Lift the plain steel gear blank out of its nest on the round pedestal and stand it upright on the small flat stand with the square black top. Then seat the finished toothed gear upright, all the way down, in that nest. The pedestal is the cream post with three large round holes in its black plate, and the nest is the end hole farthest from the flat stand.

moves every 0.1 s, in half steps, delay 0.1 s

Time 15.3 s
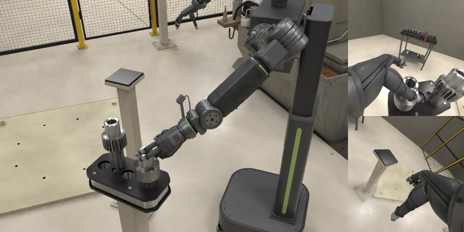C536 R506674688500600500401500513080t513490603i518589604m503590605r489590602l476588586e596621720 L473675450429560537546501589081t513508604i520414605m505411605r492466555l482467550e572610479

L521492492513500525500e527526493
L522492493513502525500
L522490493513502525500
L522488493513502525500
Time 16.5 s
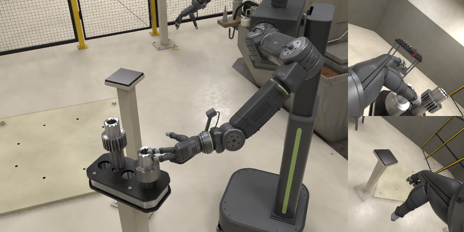C536 R506674688500600500401500513080t513490603i518589604m503590605r489590602l476588586e596621720 L482669446412515546547500589081t513511603i520410604m505410605r492466555l482467550e583622476

L515494497510500517500
L513496498507500512500
L509496498504500509500
hold
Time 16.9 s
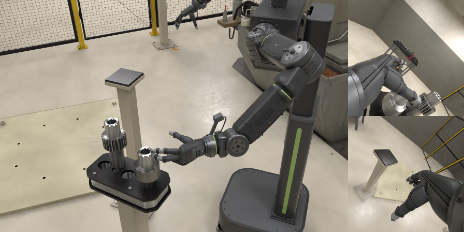C536 R506674688500600500401500513080t513490603i518589604m503590605r489590602l476588586e596621720 L484668445412503546547500589081t513511603i520410604m505410605r492466555l482467550e584624476

L504498499502500503500
L503498500
hold
hold
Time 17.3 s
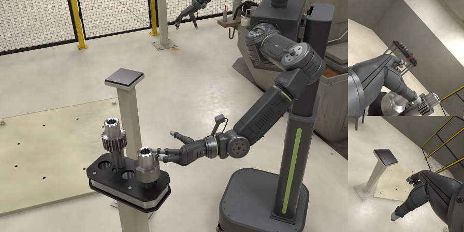C536 R506674688500600500401500513080t513490603i518589604m503590605r489590602l476588586e596621720 L485668445411500546546500589081t513511603i520410604m505410605r492466555l482467550e584625476

hold
Lt500502499i500498499m500499500
Lt500508497i499491496m500494498r500500507l500500502
Lt498514492i498487492m499488493r498485532l500498520
Lt499516489i498482487m498482488r497451541l496474537
Lt498513489i498488490m498488490r496426523l492439526
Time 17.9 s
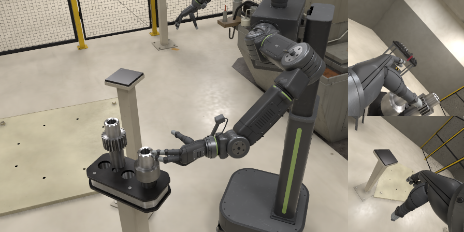C536 R506674688500600500401500513080t513490603i518589604m503590605r489590602l476588586e596621720 L485668445411500546546500589081t512518600i519402600m505405603r491466567l483468556e584625476

Li499491492m499490492r500441502l491434502
Li500497496r501470492l494456485
Lt500501499m500497498r501488493l501485488
Lt502501499l501493492
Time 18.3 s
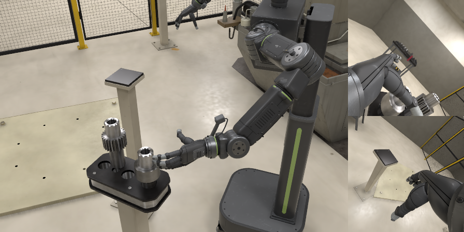C536 R506674688500600500401500513080t513490603i518589604m503590605r489590602l476588586e596621720 L485668445411500546546500589081t511531590i518389590m503390591r489395591l473402578e584625476

R503506500e500506500 L504504502e503508500
R503516500e500518500 L504514502l500498497e503520500
R503532500e500534500 L503530500t501500500l500499499e503536500
R503548500e500548500 L503546500e499548498
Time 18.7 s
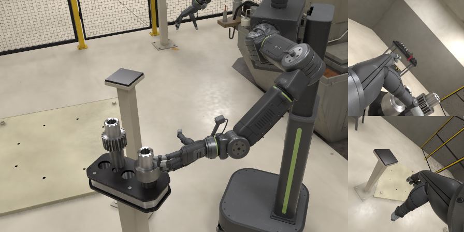C536 R506675688500600500401500514080t513490603i518589604m503590605r489590602l476588586e596622720 L485669445411500546546500589081t512531589i518390589m503389591r489389587l474396570e584626476

R501562502e498556501 L503560500l500499499e496558498
R501562502e500556500 L501560502e496558498
R504560502e500556500 L501560502e497558500
R504556502e500558500 L503558500e497558500
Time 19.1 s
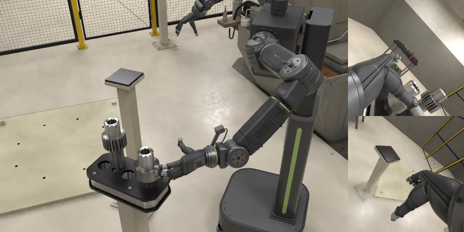C536 R506685688500600500401500513080t513490603i518589604m503590605r489590602l476588586e596631720 L485678445411500546546500589081t513531589i518390589m503389591r489389587l474395569e584635475

R503554500e500558500 L503554500e500556500
R503554500e500558500 L503554500e500556500
R503554500e500556500 L504552502e500556500
R503554500e500556500 L504554502e500556500
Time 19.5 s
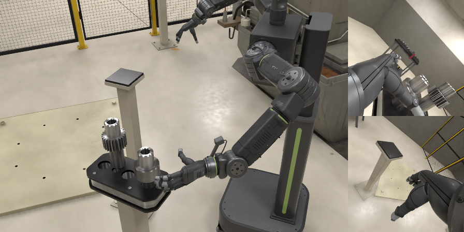C536 R506694688500600500401500513080t513490603i518589604m503590605r489590602l476588586e596641720 L485688445411500546546500589081t513531589i518390589m503389591r489389587l474395569e584645475

R503556500e500556500 L503554500e500556500
R501550502e500554500 L501550502e501554502
R501540502e502548499 L501538502e504546502
R501522502 L503522500e507530502
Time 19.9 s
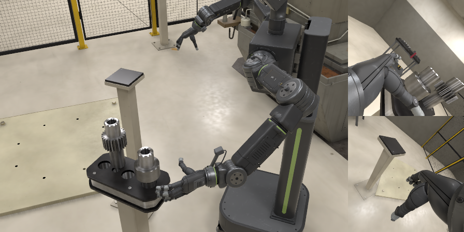C536 R506704688500600500401500513080t513490603i518589604m503590605r489590602l476588586e596650720 L485698445411500546546500589081t513531589i518390589m503389591r489389587l474395569e584654475

L503508500e503516500
hold
hold
L500498503t500499501i500502501m500502501r500502502l500501502
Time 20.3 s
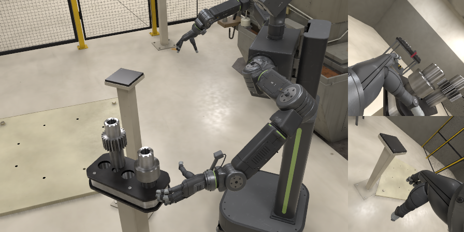C536 R506707688500600500401500514080t513490603i518589604m503590605r489590602l476588586e596654720 L485700445411500546546500589081t513531589i518390589m503389591r489389587l474395569e584658476

L495498504t500493506i500507506m500507506r500507506l502505507
L490498507t500489509i500512509m500512509r500512509l502509510
L484500509t500490508i500511508m500512509r500512509l502510510
L479500513t500493505i500505504m500505504r500505504l501504504
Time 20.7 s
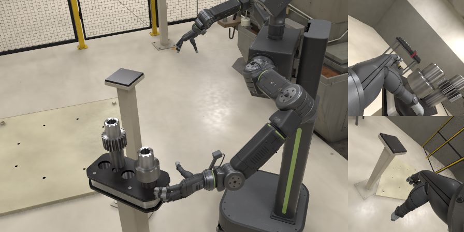C536 R506707688500600500401500514080t513490603i518589604m503590605r489590602l476588586e596654720 L483700445411500546546500589081t513524596i518399596m503398598r489398594l476401577e584658476

R503500500 L478500514t500496502i500503502m500504502r500504503l500503503
L475500516i500501501
L474500519t500495501i500508503m500506502
L474502519t500503498i500502501m500501500
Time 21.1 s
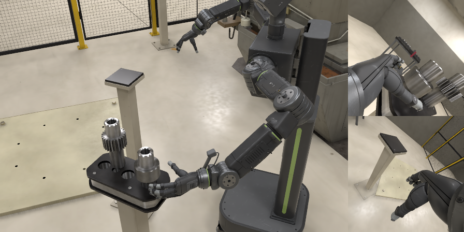C536 R506707688500600500401500513080t513490603i518589604m503590605r489590602l476588586e596654720 L479701448411500546546500589081t513518599i518403599m503404601r489403599l476405581e582659475

L476502518t500499500
L476502515t500490504i500504502m500502501
L476500515t499500500i500499500m500499500
L476500515t500498501i500501501m500500501
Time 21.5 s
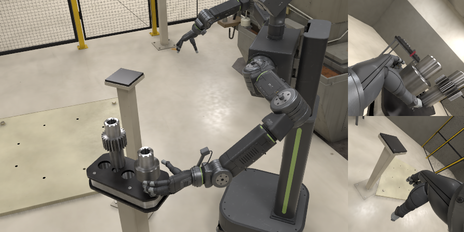C536 R506707688500600500401500513080t513490603i518589604m503590605r489590602l476588586e596654720 L474701450411500547547500589081t513512601i518408602m503406602r489403599l476406581e580661474

L478500514t500505498i500496499m500498500
L483500510i500498499
L489498506t500503499
L495498504
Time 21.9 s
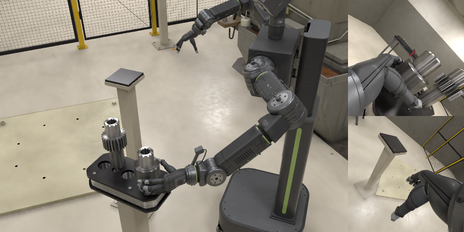C536 R506707688500600500401500514080t513490603i518589604m503590605r489590602l476588586e596654720 L470702452411500546546500589081t513516600i518405601m503404602r489403599l476406581e577662474

L500498503
hold
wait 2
L502496499t500495503i500505503m500506503r500506503l501509506
L500496497
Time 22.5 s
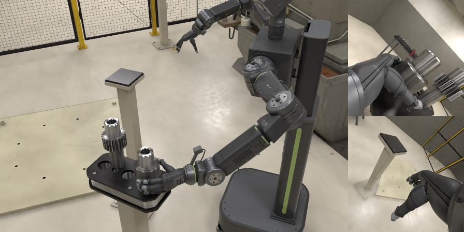C536 R506707688500600500401500514080t513490603i518589604m503590605r489590602l476588586e596654720 L470702453411500546546500589081t513517600i518404600m503404602r489403599l476406581e577662474

Lt500493503i500506503r500506503
Lt500493503i500506503m500505501r500505501l500503502
Lm500505500r500505500l500503502
Lm500505500r500505500
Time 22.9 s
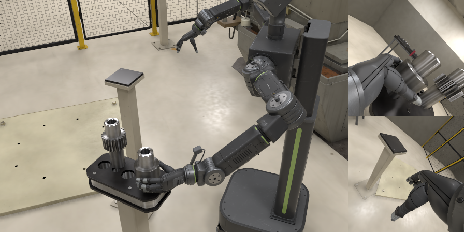C536 R506707688500600500401500514080t513490603i518589604m503590605r489590602l476588586e596654720 L469701452411500546546500589081t513511603i518411604m503411605r489411602l477415587e577662474

Lt500501500i500504501m500505500r500505500l500503502
Lt500503499i500502500m500506500r500506500l500503501
Li500501500m500505500r500505500l500504502
Lt500499500i500501500m500501500r500504500
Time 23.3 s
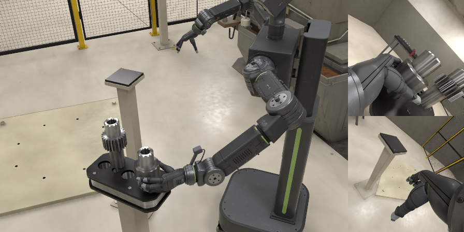C536 R506707688500600500401500514080t513490603i518589604m503590605r489590602l476588586e596654720 L470701452411500546546500589081t513510603i518415605m504417605r489418602l477419589e577662474

Lt500484503i500508502m500504500
Lt501469504i499516503m500508501l500499500
Lt501461501i499521502m500512500
Li499521502m500512500
